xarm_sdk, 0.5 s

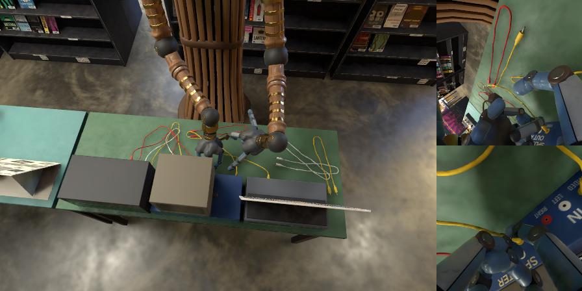R 684 69 841, 55 0 -84, 84 1 55, 0, tips 0 16 154, 10 -5 178, 0 -24 111, -11 -5 179. L 550 200 917, -37 -53 -77, 5 81 -58, 25, tips 0 23 163, 146 0 157, 0 -22 163, -146 0 157. Base. Camera 1105 189 2061, -41 -7 -91, -10 99 -3
right.set_servo_cartesian([683.7, 68.8, 841.0, 146.8, 0.2, 90.2])
right.set_gripper_position(0)
right.move_thumb(0.0, 15.9, 153.7)
right.move_index(9.7, -4.7, 178.2)
right.move_middle(-0.1, -24.0, 111.3)
right.move_ring(-11.1, -4.8, 178.7)
left.set_servo_cartesian([549.6, 199.9, 916.8, -142.8, -15.8, 164.9])
left.set_gripper_position(110)
left.move_thumb(0.0, 22.6, 162.7)
left.move_index(146.1, -0.2, 157.5)
left.move_middle(0.3, -22.4, 162.5)
left.move_ring(-146.1, -0.2, 157.4)
base.move(0.0, 0.0, 0.0)

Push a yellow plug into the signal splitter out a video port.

right.set_servo_cartesian([697.0, 67.5, 843.1, 146.6, 0.2, 90.2])
right.move_thumb(0.0, 19.0, 151.0)
right.move_index(-5.9, -1.1, 168.7)
right.move_middle(-0.1, -25.7, 113.1)
right.move_ring(4.8, -0.2, 169.1)
left.set_servo_cartesian([549.7, 199.9, 916.6, -142.8, -15.8, 164.9])
left.set_gripper_position(111)
left.move_thumb(0.0, 21.9, 162.7)
left.move_middle(0.4, -22.5, 162.5)
left.move_ring(-146.0, -0.2, 157.5)
base.move(0.1, 0.2, 0.0)
